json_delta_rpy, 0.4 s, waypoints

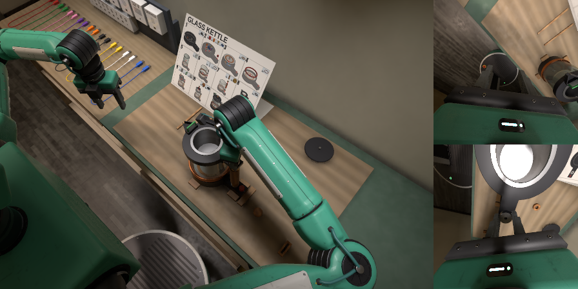R 500 -121 215, 0 -1 -100, 92 39 0, 27. L 386 271 272, 0 -1 -100, 59 -81 1, 59. Base. Camera 217 -350 916, 35 37 -86, 65 -75 -6

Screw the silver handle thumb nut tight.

{"right": {"position": {"x": 0.0, "y": -0.1, "z": 0.3}, "rotation": {"roll": 0.0, "pitch": -0.1, "yaw": 0.2}, "grip": 0.38}, "left": {"position": {"x": 0.1, "y": -0.1, "z": 0.0}}, "base": {"forward": 0.0, "left": 0.1, "turn_left": 0.0}}
